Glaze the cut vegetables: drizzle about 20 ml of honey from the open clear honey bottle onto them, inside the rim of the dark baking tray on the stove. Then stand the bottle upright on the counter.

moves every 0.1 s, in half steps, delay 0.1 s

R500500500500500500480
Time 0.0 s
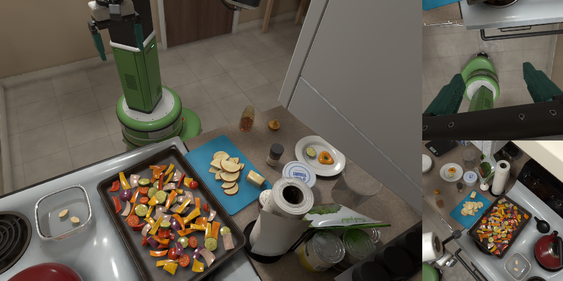C552 R445614413503600492416498445094e525575436

R513506501499498497500
R531516503496494494500
R553528505492490490500
R569536508490486489500
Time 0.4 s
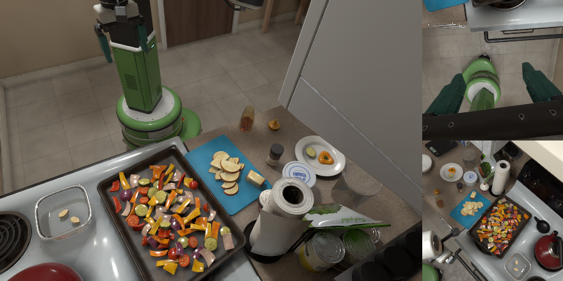C552 R450616413506599490418499443087e528575436

R581542511489484486500
R592546511488484483500e563504516
R595548513488484483500e565508517
R597548514490482484500
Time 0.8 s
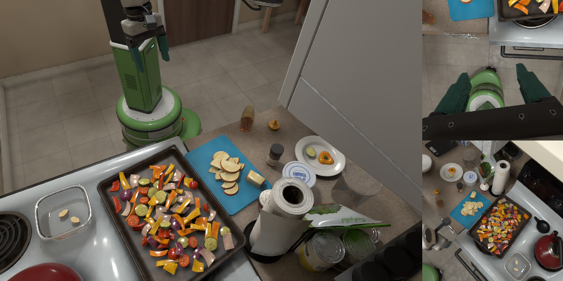C552 R468625415518597483425502434074e540575439

R599548515490482484500
R600548513488484483500
R597546514488484483500
R595546513488482483500
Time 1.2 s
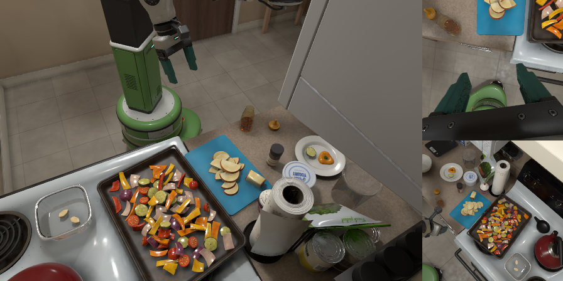C552 R489636418531592477435504425074e554576444

R598548512486482483500e548514524
R598550512487480481500
R595550509487480481500
R593552503485478480500
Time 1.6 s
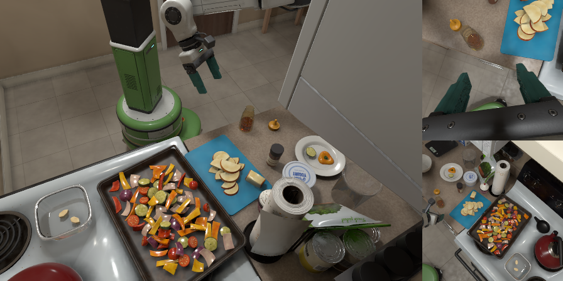C552 R510646421546585474447504416074e565579449

R585550502485478480500
R570544501485480480500e501496503
R556538504489486486500e492484503
R541532506494492493500
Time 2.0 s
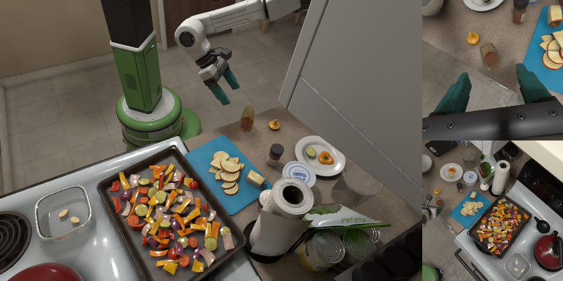C552 R527657421562574474460501408074e569581452

R526522505
hold
hold
hold
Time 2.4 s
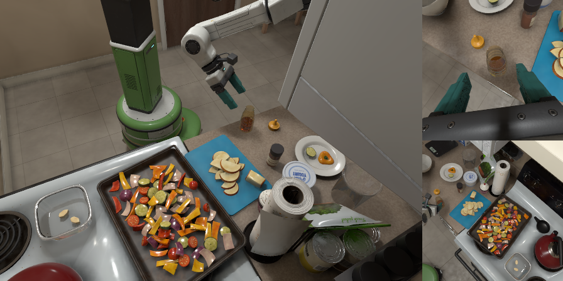C552 R531661422563573474462500407074e570581453

hold
R509514491499500497500
R519530482
R529546480499500497500
R533552480
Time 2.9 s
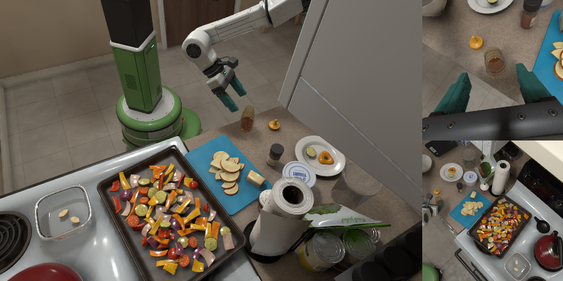C552 R533664420564572474462500407074e571583452

R535556481498500499500
R536554484
R533548486
R529538489
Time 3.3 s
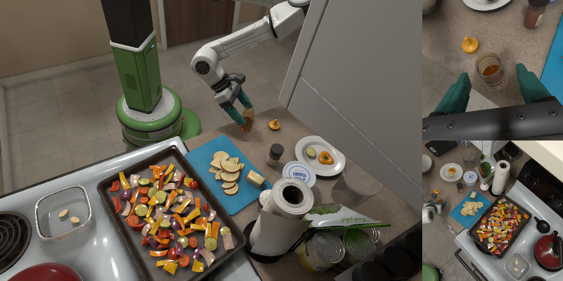C552 R541675416565571474462500407074e574591453

R522528490
R517520492e504504502
Re498498499
hold
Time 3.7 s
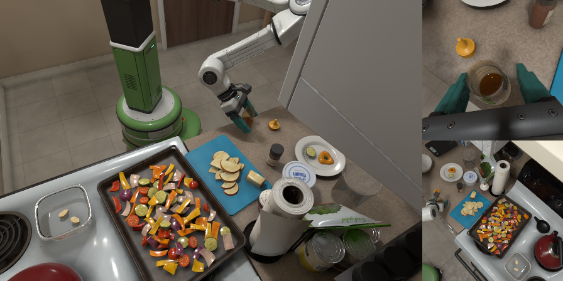C552 R546682414565571474462500407074e576595454

hold
R500498500500500500460
R500500500500500500460
R500500500500500500460
hold
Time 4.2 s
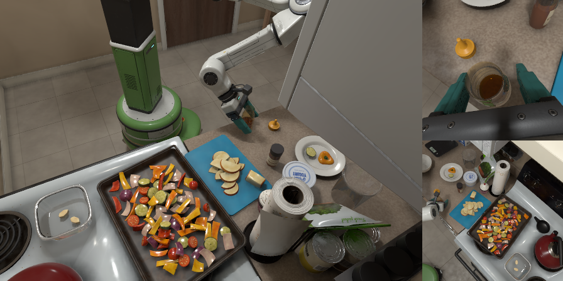C552 R546682414565571473462500407074e576594454

R500500500500500500460
R500500500500500500460
R500500500500500500460
R500500500500500500490
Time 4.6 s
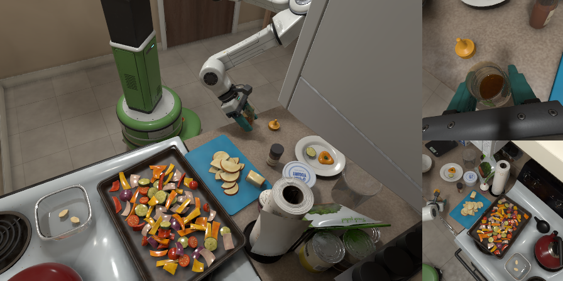C552 R546683414565571473462500407049e576594454

R500500500500500500490
R500498500500500500490
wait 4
R498482499
R496462498
R488442492498502499500
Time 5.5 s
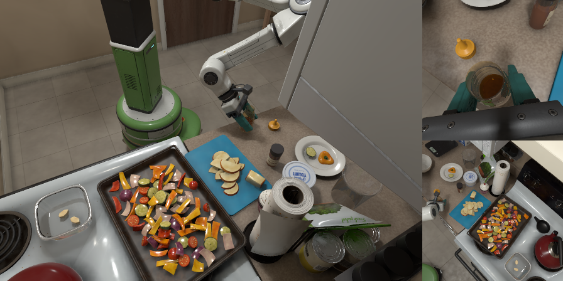C552 R546681414565571473462500407049e576593454

R479430484495506502500
R462424467489512506500
R447426453484516510500e487454505
R431438440481518513500e487490494
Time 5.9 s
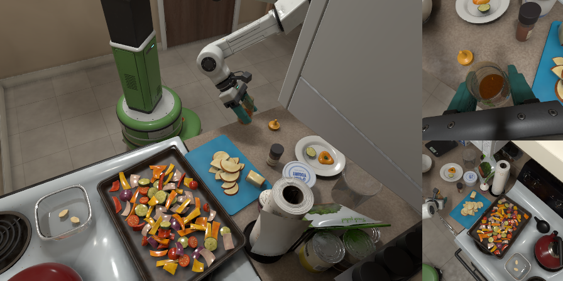C552 R542667410562571467458495409049e576585456

R423450433480516515500e493522486
R422464431481514518500
R416472428483514518500
R413482427484516521500
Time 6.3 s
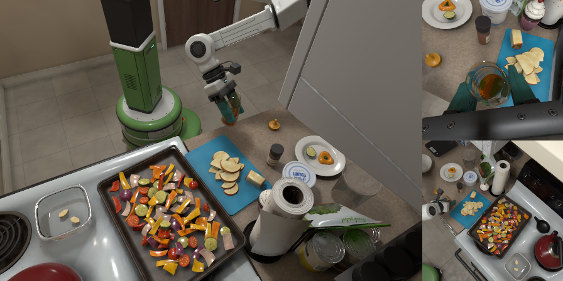C552 R526656396550572451450478416049e573586453

R412488428485514524500
R414494429486514526500e471526473
R412498428486514526500
R412500428489512528500
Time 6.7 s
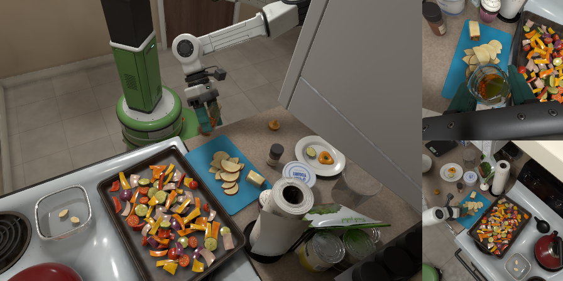C552 R508654381532573439447461425049e566591447

R411502430491510529500
R411506430493510530500e460538473
R411510430497510531500
R413510431498510532500
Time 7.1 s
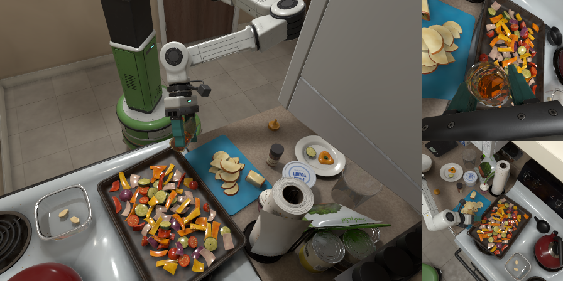C552 R489654365512573433451445432049e558599441

R412512433500508533500
R411518435503506532500e444542474
R411520435506506534500e437538475
R413522436508504535500e434540481
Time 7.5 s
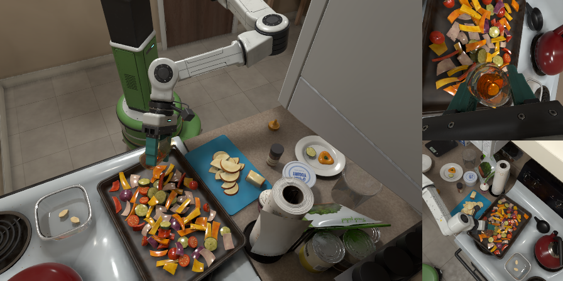C552 R470657351491574433461436434049e548608435

R415524436510502535500e427534482
R421524442512502532500e422530484
R431520448513500528500
R443518461513498524500
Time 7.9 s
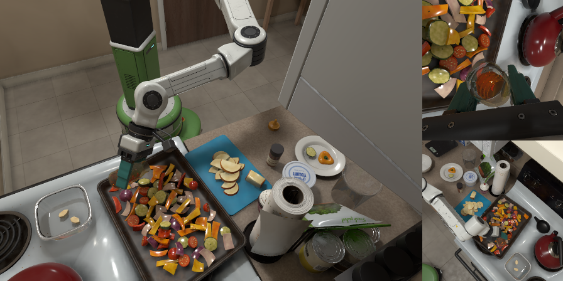C552 R452662337471574440476434429049e532615431

R456516471511498518500
R476510485
hold
hold
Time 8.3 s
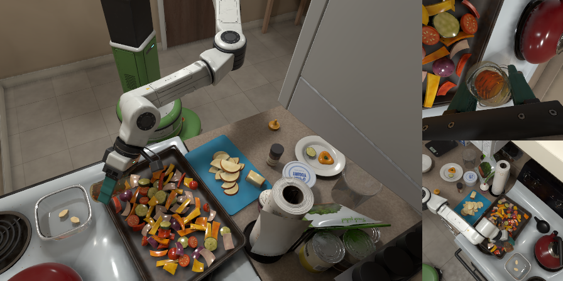C552 R443665331462575445485437424049e519618430

hold
R499496497499492513500
R499496497496484522500
R499496497495482526500
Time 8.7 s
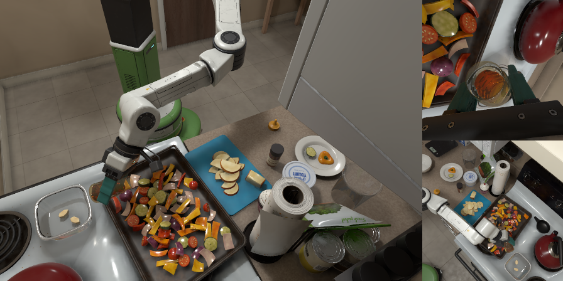C552 R443665330461573444489436424049e520619430

R496496498493486525500
R496494498493488525500
R499494497493488525500e515562516
R500496500491488524500e510578522
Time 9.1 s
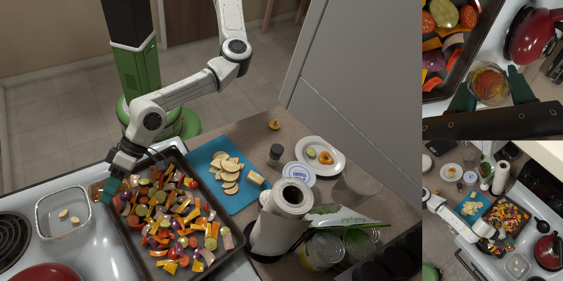C552 R442664330455563436510433427049e525627432

R505496504492490523500e508578526
R506496505493494515500
R506498505e503530512
R506500507499500502500e502522510
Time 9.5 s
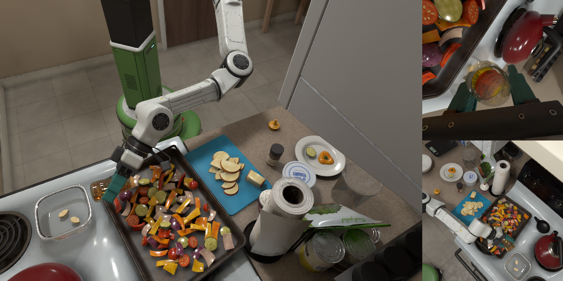C552 R443663330451552430525432431049e527641436

R506498507e503518508
R506500507e501516507
R506498505e501516507
R509500509499500502500e505520509
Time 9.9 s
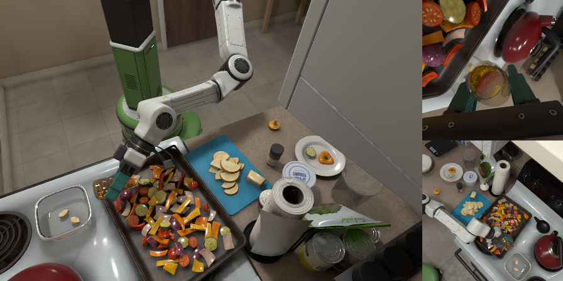C552 R444663332451551430526432432049e527645438

R513500510e508520510
R514498509
R512498508
R512500503
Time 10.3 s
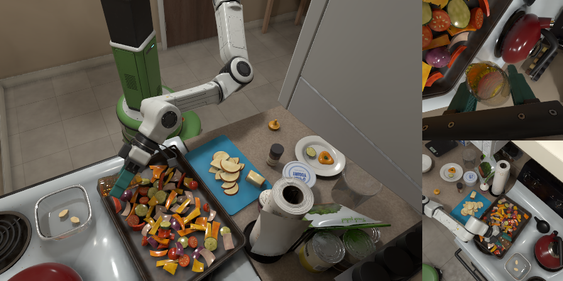C552 R447663333450551430526432432049e529649440

R513500501
R510498498
R509498495499500502500
R509498491
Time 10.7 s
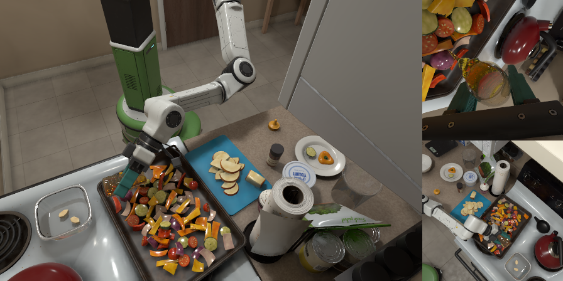C552 R449663334450551430526432432049e531649440

R508500488
R508498484
R508498484500498500500
R507496481
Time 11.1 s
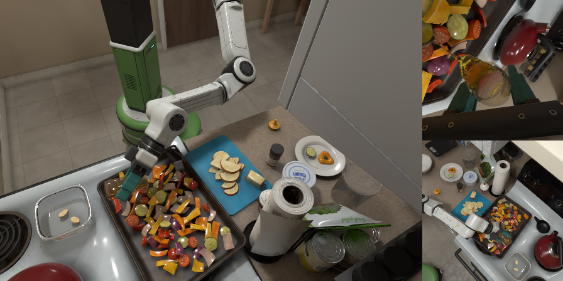C552 R451663331450550429527432432049e531648440

R506498478
R506498478499500502500
R507498479
R507498479
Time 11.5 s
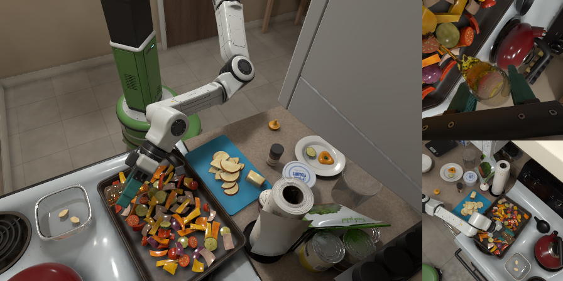C552 R452663327450550429528432433049e529646438

R507498479
R507498481
R506498483
R507498485
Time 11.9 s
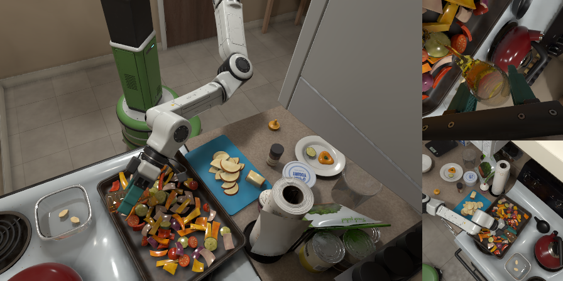C552 R454663322450550429528432433049e527643437

R508500488499500502500
R510498492
R511498496
R512498499
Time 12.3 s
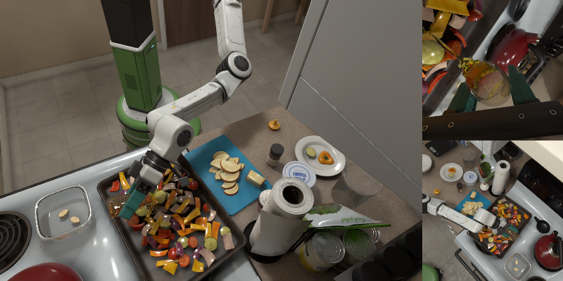C552 R455663319450549429528432433049e526642436

R511500501
R512500503
R514500509499498502500
R515498511
